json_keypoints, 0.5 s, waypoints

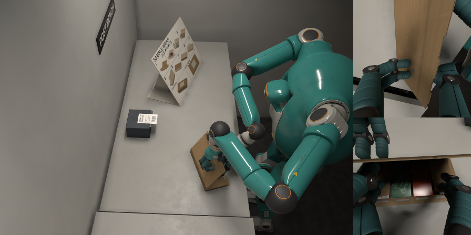R 373 239 42, 62 23 -75, 40 -91 5, 118, tips 0 -68 146, 12 67 147, -12 67 146. L 374 295 86, -1 0 -100, -90 -43 1, 3, tips 0 10 132, 12 -11 132, -12 -9 129. Base. Camera 421 989 1141, 11 -66 -74, -99 -17 1
{"right": {"points": [298.7, 210.9, 131.5, 345.6, 301.9, 38.3, 401.0, 175.7, 45.1], "thumb": [0.0, -67.9, 145.5], "index": [11.5, 66.9, 146.6], "middle": [-11.5, 67.4, 146.5]}, "left": {"points": [375.4, 295.2, 205.9, 364.2, 289.9, 86.0, 384.8, 299.8, 85.8], "thumb": [0.0, 10.0, 131.6], "index": [11.5, -10.7, 131.8], "middle": [-11.5, -9.2, 129.0]}, "base": [0.0, 0.0, 0.000]}

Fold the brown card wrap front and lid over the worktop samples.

{"right": {"points": [296.5, 209.1, 127.3, 347.1, 301.0, 37.7, 401.4, 176.3, 43.9], "thumb": [0.0, -66.6, 146.3], "index": [11.5, 66.8, 146.7], "middle": [-11.5, 66.1, 147.1]}, "left": {"points": [371.9, 293.0, 204.9, 352.8, 284.0, 86.0, 376.5, 295.4, 84.2], "thumb": [0.0, 12.7, 130.9], "index": [11.5, -12.8, 131.5], "middle": [-11.5, -12.5, 129.3]}, "base": [0.0, 0.2, 0.000]}
